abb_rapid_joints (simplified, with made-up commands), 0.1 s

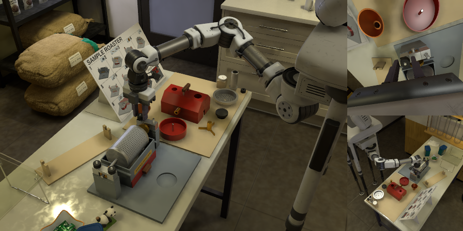R joints 25 112 -96 93 -68 83 154, 737 205 146, 0 1 -100, -100 -4 0, 31. Torso joints 686. Base. Camera 73 991 947, 43 -66 -62, -84 -55 0
MoveAbsJ [25.2,112.0,-95.7,93.1,-68.1,83.0,153.5], v10, fine, tool0;
g_MoveTo 31.2;
Set_torso [685.6];
Set_base [0.0,0.0,0.0];

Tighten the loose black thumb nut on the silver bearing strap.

MoveAbsJ [25.3,109.4,-93.5,93.0,-70.3,85.3,127.3], v150, fine, tool0;
Set_base [0.2,0.0,0.0];
